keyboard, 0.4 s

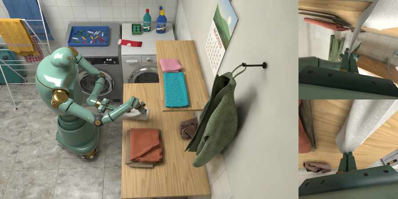R 10 1482 1015, 38 88 27, -58 0 82, 3. L -223 1475 1015, 94 3 -33, 33 -2 94, 3. Base. Camera 2450, 3 80 60, 100 -3 0

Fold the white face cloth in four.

R> d4 f10 w10 x3 L> d2 f16 w21 k12 q2 j4 x2
